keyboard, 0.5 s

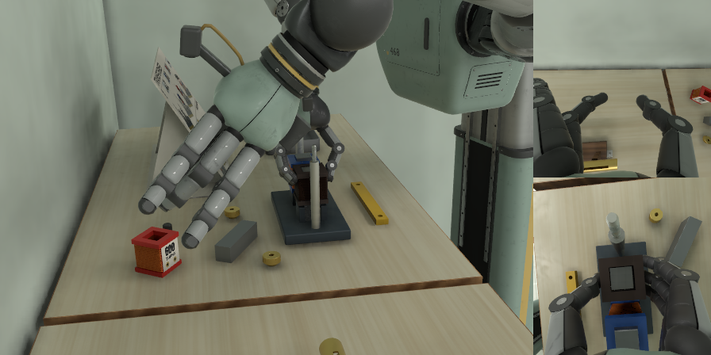R 61 410 1127, 3 90 -44, -100 -1 -9, 48, tips 0 -34 144, 23 33 146, 0 32 146, -23 32 146. L -97 222 596, -72 70 0, 0 -1 100, 41, tips 0 30 144, 23 -101 130, 0 -29 146, -23 -102 130. Base. Camera 517, -2 34 94, 100 5 0

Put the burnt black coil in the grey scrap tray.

R> r64 x15
